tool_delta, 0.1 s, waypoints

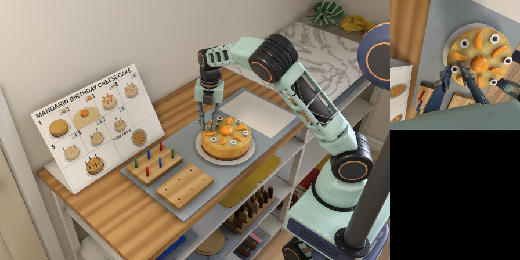R 56 918 1110, 0 100 0, 99 0 -14, 26. Base. Camera 1016, 1 65 76, 100 -1 0

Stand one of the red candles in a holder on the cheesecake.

R498496471500499500500 B499500500
